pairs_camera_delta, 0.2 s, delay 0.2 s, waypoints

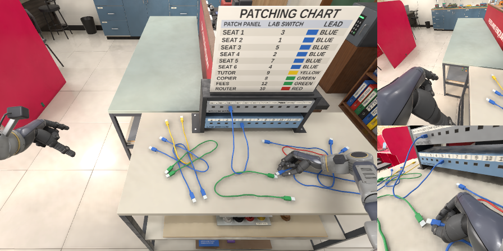R 381 183 733, -66 67 35, -36 -69 63, 3, tips 17 33 125, 16 58 126, 6 44 74, -10 40 66, -21 39 59. L -368 43 552, 45 37 81, 53 62 -58, 72, tips 15 12 123, 15 -106 124, 6 -44 74, -10 -40 66, -21 -39 60. Base. Head 0 47. Camera 1494, 0 -68 -73

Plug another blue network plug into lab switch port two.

R: position x=+0 y=-4 z=-7 rotation rx=-0.3 ry=+0.1 rz=-0.2 grip=-3 thumb thumb_x=+1 thumb_y=+26 thumb_z=-11 index index_x=+5 index_y=-26 index_z=-12 middle middle_x=+0 middle_y=+0 middle_z=-5 ring ring_x=+0 ring_y=+0 ring_z=-5 little little_x=+1 little_y=+1 little_z=-5 | L: position x=+1 y=+0 z=+0 grip=-1 thumb thumb_x=+0 thumb_y=+0 thumb_z=+0 index index_x=+0 index_y=+0 index_z=+0 middle middle_x=+0 middle_y=+0 middle_z=+1 ring ring_x=+0 ring_y=+1 ring_z=+1 little little_x=+0 little_y=+0 little_z=+0 | base forward=+0 left=+0 turn_left=+0.0 | head pan=-0.2 tilt=-0.1
